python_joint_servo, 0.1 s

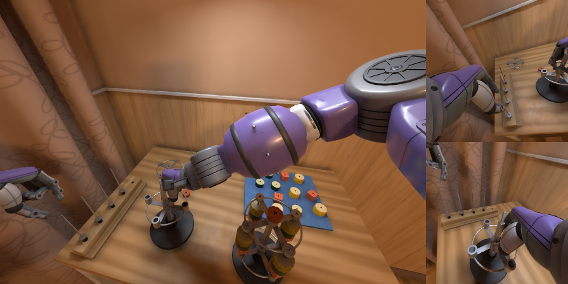R joints 118 14 -122 111 -132 30 -77, 386 136 139, -21 32 -92, 84 54 0, 9, tips 14 30 124, 15 64 125, 7 45 63, -10 43 56. L joints -16 58 50 129 78 -81 23, 328 376 210, 0 -26 -97, -100 -6 1, 17, tips 15 -25 125, 16 -69 125, 6 -44 74, -10 -40 66. Torso joints 519. Base. Camera 116 0 533, 82 0 -57, 0 -100 0
right.servo_j([2.052, 0.244, -2.127, 1.945, -2.307, 0.516, -1.346])
right.gripper.move(0.009)
right.move_thumb(0.014, 0.030, 0.124)
right.move_index(0.015, 0.064, 0.125)
right.move_middle(0.007, 0.045, 0.063)
right.move_ring(-0.010, 0.043, 0.056)
left.servo_j([-0.276, 1.020, 0.873, 2.243, 1.362, -1.419, 0.404])
left.gripper.move(0.017)
left.move_thumb(0.015, -0.025, 0.125)
left.move_index(0.016, -0.069, 0.125)
left.move_middle(0.006, -0.044, 0.074)
left.move_ring(-0.010, -0.040, 0.066)
torso.move(0.519)
base.move(0.000, 0.000, 0.000)

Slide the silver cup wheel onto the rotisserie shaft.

right.servo_j([2.034, 0.243, -2.126, 1.939, -2.325, 0.520, -1.343])
right.gripper.move(0.000)
right.move_thumb(0.017, 0.060, 0.112)
right.move_index(0.021, 0.034, 0.111)
right.move_ring(-0.011, 0.042, 0.055)
left.move_thumb(0.015, -0.025, 0.124)
left.move_index(0.015, -0.069, 0.125)
